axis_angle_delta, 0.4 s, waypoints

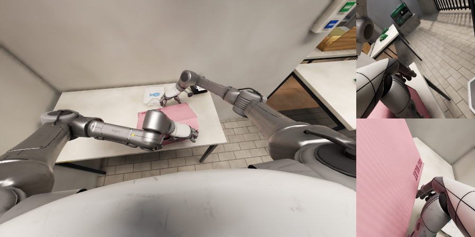R 627 -29 66, 0 0 -100, -2 100 0, 101, tips 9 -10 133, 24 103 137, 6 112 135, -12 113 132. L 338 -59 139, 6 0 -100, 5 100 1, 104, tips 9 10 133, 25 -111 135, 7 -112 136, -11 -114 131. Base. Camera 124 -9 723, 51 -7 -86, -13 -99 0

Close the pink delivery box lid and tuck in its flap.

right position: -0.1 0.0 -0.1; rotation: 0.15 -0.23 0.96 0.1; gripper: 10.2; thumb: 0.0 0.0 0.0; index: 0.1 0.3 0.0; middle: 0.0 0.0 0.0; ring: 0.0 0.0 0.0
left position: 0.1 0.0 -1.1; rotation: 0.68 -0.72 0.16 0.6; gripper: 10.3; thumb: 0.0 0.0 -0.1; index: 0.0 -0.2 0.0; middle: 0.0 0.0 0.0; ring: -0.1 0.1 0.0
base: 0.0 0.0 0.0
